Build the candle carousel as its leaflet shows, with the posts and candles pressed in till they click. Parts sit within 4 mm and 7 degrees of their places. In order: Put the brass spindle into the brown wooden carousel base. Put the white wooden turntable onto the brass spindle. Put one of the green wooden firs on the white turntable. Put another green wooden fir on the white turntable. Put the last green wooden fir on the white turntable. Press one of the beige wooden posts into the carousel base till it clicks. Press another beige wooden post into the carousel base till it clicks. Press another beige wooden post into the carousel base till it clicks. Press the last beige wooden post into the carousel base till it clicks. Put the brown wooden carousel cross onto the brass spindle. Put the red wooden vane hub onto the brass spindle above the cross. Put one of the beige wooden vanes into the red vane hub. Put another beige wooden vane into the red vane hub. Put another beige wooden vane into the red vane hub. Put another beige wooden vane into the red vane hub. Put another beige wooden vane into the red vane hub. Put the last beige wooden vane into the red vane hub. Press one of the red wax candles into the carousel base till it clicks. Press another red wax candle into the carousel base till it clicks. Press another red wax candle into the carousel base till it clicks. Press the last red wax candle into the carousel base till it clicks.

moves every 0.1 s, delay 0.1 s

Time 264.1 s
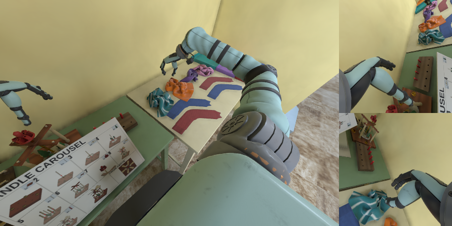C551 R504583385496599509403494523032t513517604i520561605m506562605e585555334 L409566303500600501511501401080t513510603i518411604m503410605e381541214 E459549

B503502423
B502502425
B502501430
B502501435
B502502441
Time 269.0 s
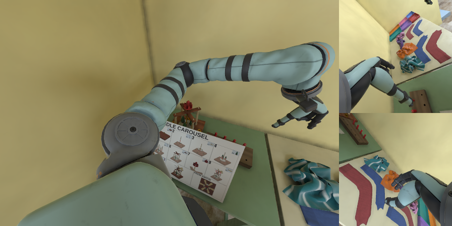C542 R656586192510599502543494590032t513517604i520561605m506562605e589559124 L594569303500600499400501509060t513511603i513412604m505463563e514545349 E561541

L442506524499482501500e459527515
L444506524502482500500e460523511
L457503519503486500500e470515506
L477501510503492500500e484506503
Le496501501
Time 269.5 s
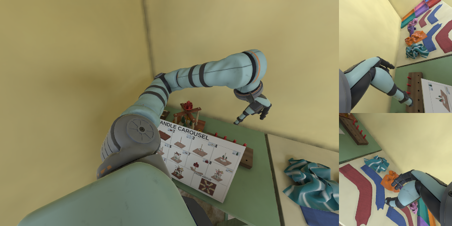C542 R656586192510599502543494590032t513517604i520561605m506562605e590559123 L568573314502600499402502479060t513511603i513412604m505463562e495558355 E561541

L499499500
hold
hold
hold
hold
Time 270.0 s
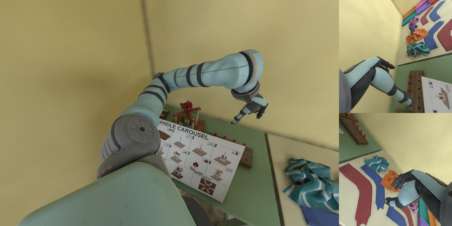C542 R656586192510600502543494590032t513517604i520561605m506562605e589559124 L566573315501600500402501478060t513511603i513412604m505463562e492557356 E561541

L497498500
L497498500
L498498500
hold
hold
L494503510t500498501i500503501
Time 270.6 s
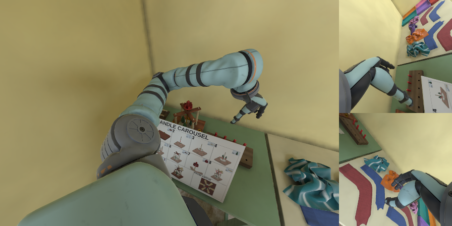C542 R656586192510599502543494590032t513517604i520561605m506562605e590559124 L566572315501600500402501478060t513511603i513412604m505463562e492557356 E561541

L489509520t500492501i500508501
L483514527t500488501i500512501e468519501
L479518533t500488501i500510500e463521498
L475522535e455521496
L471525536t500495499i500506499e452521492
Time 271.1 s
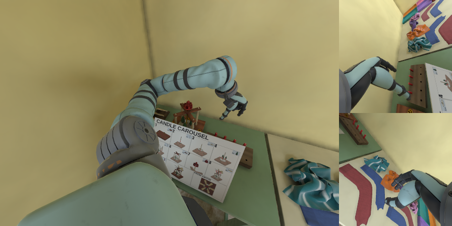C542 R656586192510599502543494590032t513517604i520561605m506562605e590559123 L559580328501600500402501478040t513498606i513426606m505463562e478564356 E561541

L468526534t500497498i500509499e452522488
L467526533500499501500t500493499i500511500e457525484
L466526531500497501500t500491500i500512500e461525481
L465525530501494501500t500489500i500512500e463524479
L463523528501491501500t500489500i500506500e466523477
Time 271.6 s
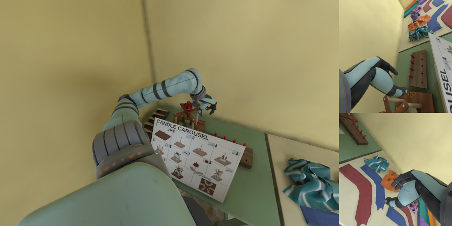C542 R656586192510599502543494590032t513517604i520561605m506562605e590559123 L541595346501600500403501475024t513488605i513440605m505463562e453577349 E561541

L462522526500489501500t500490500i500504500
L460521524500488501500t500498499i501505499
L458520523501487500500t500487496i502516495m500500498
L455519520501486500500t500496500i499500500m499500500e473520467
L453519517500485501500t501492498i501505498m500500499e476519465
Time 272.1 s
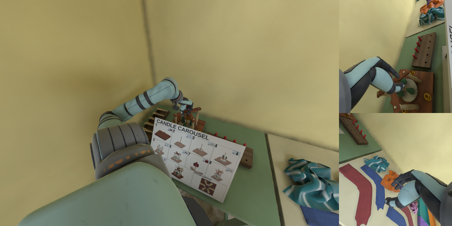C542 R656586192510599502543494590032t513517604i520561605m506562605e590559124 L520607361502600500411502455003t513474603i514454603m505463561e435589334 E561541

L453520515500485501500t500504501i499492502m500500501
L453520513500484501500t499502501
L453520510500484501500
L453520506500483501500e486514461
L453521503500483500500e489515459
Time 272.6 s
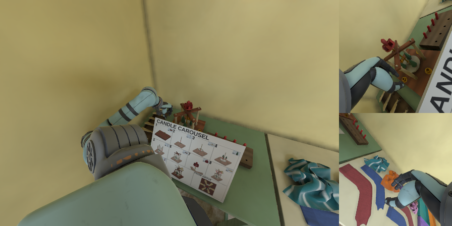C542 R656586192510599502543494590032t513517604i520561605m506562605e590559124 L494618368501600500427501431007t512475604i513447605m505463562e423597314 E561541

L453522500500484500500e491513458
L455525496500484501500e495513457
L458528492500484501500e499513456
L462531488500486500500e503513456
L467534486500489500500e507513458
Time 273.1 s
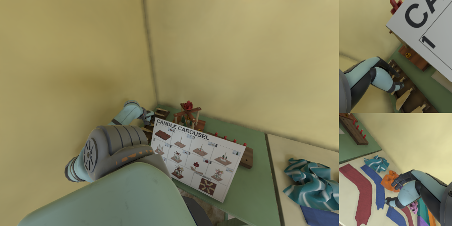C542 R656586192510599502543494590032t513517604i520561605m506562605e590559124 L469632367500600501451501413007t512475604i513446605m505463562e419604290 E561541

L476534485500494500500e510511464
L484532486e510508472
L491526489
L496519492
L499510496
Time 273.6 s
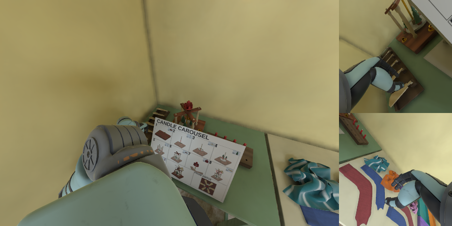C542 R656586192510599502543494590032t513517604i520561605m506562605e590559124 L459649360501600501458501409007t512475604i513446605m505463562e423609272 E561541

hold
hold
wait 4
L502499501
hold
hold
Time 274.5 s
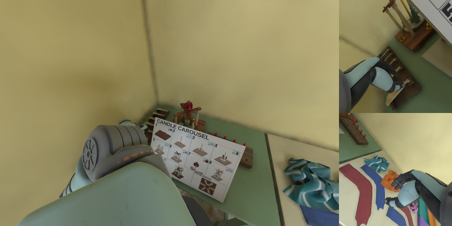C542 R656586192510599502543494590032t513517604i520561605m506562605e590559124 L459651359501600501458501409007t512475604i513446605m505463562e424610271 E561541

L500500500
L501506501
L501512502
L501516503e502502503
L501518503t501497500i500501500e498498504
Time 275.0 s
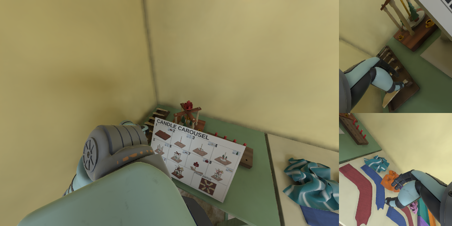C542 R656586192510599502543494590032t513517604i520561605m506562605e590559124 L460655360501600501458501409007t512475604i513446605m505463562e425611271 E561541

L500516502t500495500i500504500e499499503
L500511501
L500505500t500496500i500504500
Lt500496500i500504500
Lt500496500i500504500
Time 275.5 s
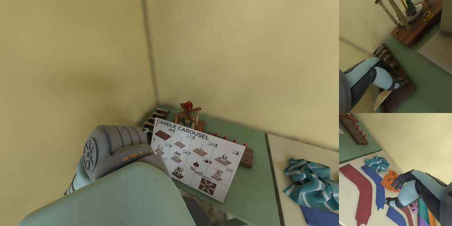C542 R656586192510599502543494590032t513517604i520561605m506562605e590559124 L460661360501600501458501409000t513470604i513451605m505463562e425611272 E561541

Lt500496500i501504500
Lt500499500i500501500
Lt501495498i501505498m500500499
Lt501491496i502510496m500500497
Lt501488495i502512495
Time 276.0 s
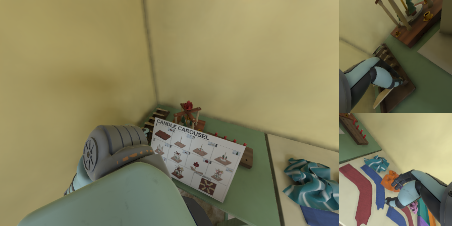C542 R656586192510599502543494590032t513517604i520561605m506562605e590559124 L460661360501600501458501409000t513468605i514453606m505463562e425611272 E561541

Lt501489496i502511496m500500497
L499497500m500500497
L499494501
L499492501m500500497
L499491501
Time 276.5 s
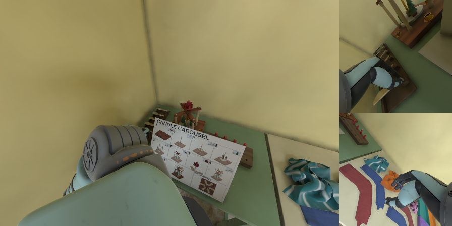C542 R656586192510599502543494590032t513517604i520561605m506562605e590559124 L460660361501600501458501409000t513467604i515454605m505463557e425611272 E561541

L500490501
L500490501m500500498
L500491500
L500492500
Lt503489496m500499498
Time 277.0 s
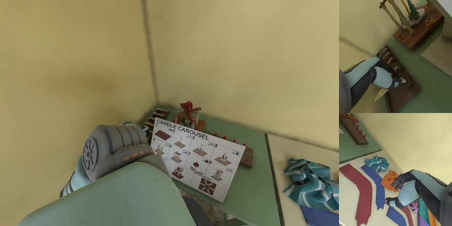C542 R656586192510599502543494590032t513517604i520561605m506562605e590559124 L460656361501600501458501409000t512466604i515454605m505463554e423609273 E561541

hold
L499499500
hold
hold
L500492500
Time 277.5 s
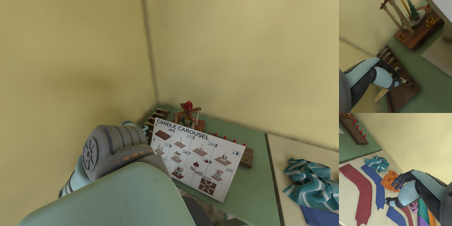C542 R656586192510599502543494590032t513517604i520561605m506562605e590559124 L460655361501600501458501409000t513467604i515454605m505462552e422609273 E561541

L501485501
L501479501
L503475502
L510471508500503500500
L518468515500506500500e493493531
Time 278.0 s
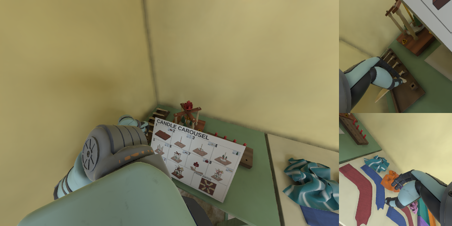C542 R656586192510599502543494590032t513517604i520561605m506562605e590559124 L462645362500600501458501409000t513466604i515454605m505462552e419606275 E561541

L525467521500510500500e495492541
L530466524501513500500
L533467525501514499500
L535469524501515499500
L536469524501516499500e510485549
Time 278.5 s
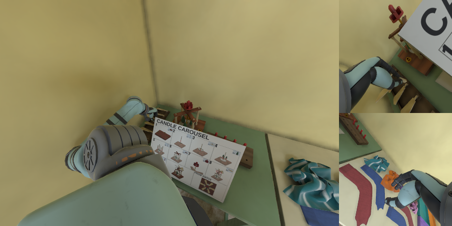C542 R656586192510599502543494590032t513517604i520561605m506562605e590559124 L475628372501600502441502419000t513466604i515454605m505462552e417599298 E561541

L536470523501515499500e515485547
L537470522501515499500e518484544
L538469521501516499500
L539469520501517498500
L540471518502517498500t504489496
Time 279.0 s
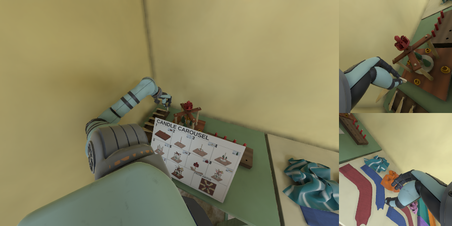C542 R656586192510599502543494590032t513517604i520561605m506562605e590559124 L498611386502600502418503443000t513466604i515454605m505462552e425590324 E561541

L541472514502517498500
L542474511501517498500e533485531
L540480506501515498500e532490525
L536487500501513499500e527493518
L528494496501508499500
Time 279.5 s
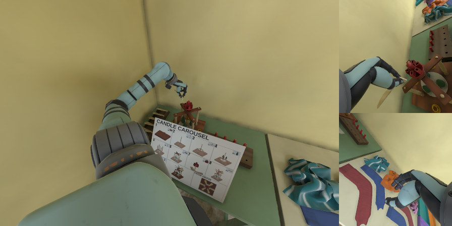C542 R656586192510599502543494590032t513517604i520561605m506562605e590559123 L520598392505600503404506471000t515467604i515454605m505462552e441580342 E561541

L519499494
L509501496
hold
L499499499
hold
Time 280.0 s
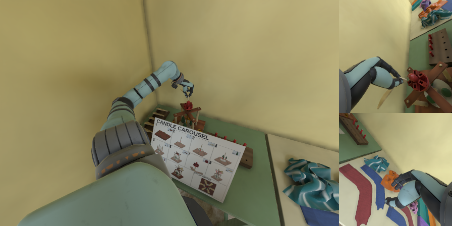C542 R656586192510599502543494590032t513517604i520561605m506562605e590559123 L527598391506600503403507475000t515467604i515454605m505462552e447579346 E561541

hold
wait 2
L499499498t501489496i501511495
hold
L499498498
hold
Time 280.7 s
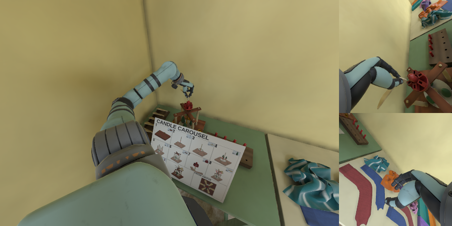C542 R656586192510599502543494590032t513517604i520561605m506562605e590559123 L527598390506600503403507475000t514467604i515454605m505462552e447579346 E561541

hold
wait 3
L499499499502502500500
L499499498503504500500
L499499498504506501500
L500500498505506501500
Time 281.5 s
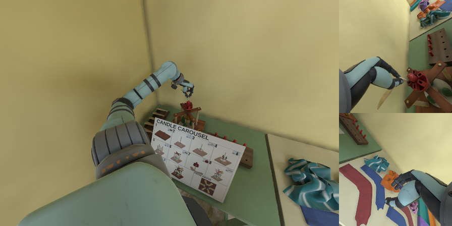C542 R656586192510599502543494590032t513517604i520561605m506562605e590559123 L527598390507600505403507479000t514467604i515454605m505462552e447580345 E561541

L500501498505506501500
L499501498505505501500
L499503498504504500500
L499505498502503500500
L499506499
